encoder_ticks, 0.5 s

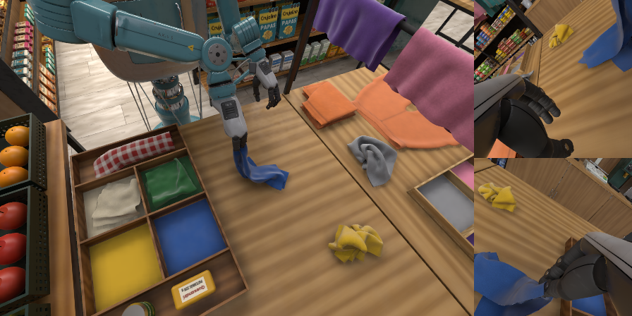R joints 100 -9 -111 64 61 -66 101, 591 97 913, 4 13 -99, 98 -21 1, 0, tips 15 41 126, 22 49 125, 4 47 126. L joints 3 15 -6 136 -7 -92 30, 420 274 854, 8 3 -100, -93 -34 -9, 36, tips 15 -21 124, 21 -72 125, 4 -72 125. Torso joints 285. Base. Camera 888 -68 1379, -47 25 -85, 42 91 4
3189,1941,788,2773,2742,1303,3200,0,15,41,126,22,49,125,4,47,126,2085,2219,1978,3595,1969,997,2390,36,15,-21,124,21,-72,125,4,-72,125,285,0,0,2048

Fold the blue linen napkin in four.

3206,1945,793,2788,2750,1294,3200,0,18,72,112,18,29,116,5,37,120,2098,2220,1979,3611,1973,973,2387,36,16,-21,124,21,-72,125,4,-72,125,276,0,0,2048
